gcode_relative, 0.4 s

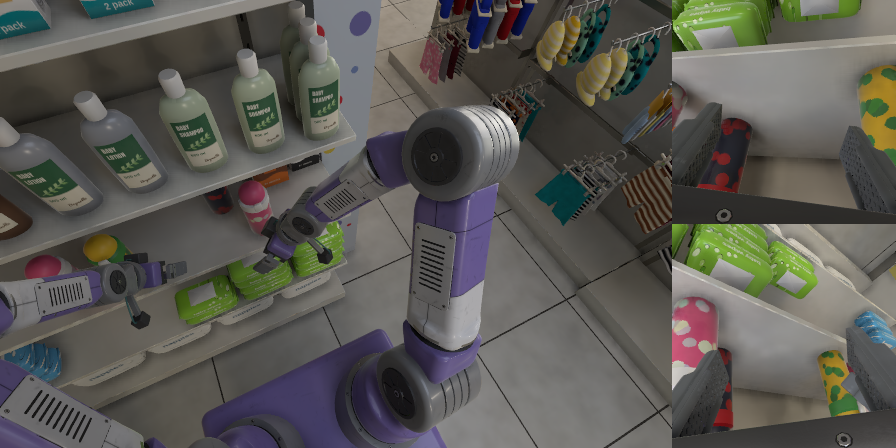R 410 -38 202, 30 40 -86, -75 66 5, 94. L 489 212 159, 46 -18 -87, 33 95 -3, 94. Camera 30 -28 915, 46 -21 -86, -42 -91 0

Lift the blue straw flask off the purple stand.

T1 G91 G1 X-3.4 Y31.8 Z-34.7 A10.0 B-9.1 C7.5 S94.0
T2 G91 G1 X24.4 Y-27.9 Z-11.7 A-4.5 B-11.8 C-4.1 S94.0
